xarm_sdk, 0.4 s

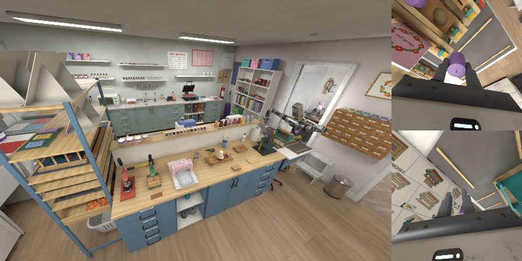R 557 -127 175, 13 23 -96, -94 34 -4, 24. L 312 294 229, 12 8 -99, -61 79 -1, 38. Base. Camera 2382 1673 1199, -23 -84 -49, -97 24 5
right.set_servo_cartesian([557.2, -127.1, 174.5, -177.5, 15.1, -109.0])
right.set_gripper_position(182)
left.set_servo_cartesian([312.1, 294.1, 229.1, -179.2, 8.2, -142.0])
left.set_gripper_position(297)
base.move(0.0, 0.0, 0.0)

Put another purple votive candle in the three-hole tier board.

right.set_servo_cartesian([557.0, -127.2, 174.8, -177.4, 15.1, -109.0])
left.set_servo_cartesian([292.8, 218.7, 196.0, -179.7, 7.8, -133.7])
left.set_gripper_position(0)
